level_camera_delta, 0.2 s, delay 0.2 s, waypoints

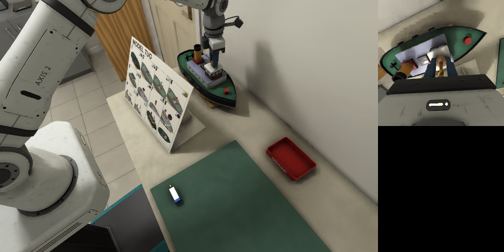R 52 492 651, 0 100 0, 24 0 -97, 25. Base. Camera 675, -8 82 57, 99 10 0

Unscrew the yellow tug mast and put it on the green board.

R499501499500502500492 B500500500
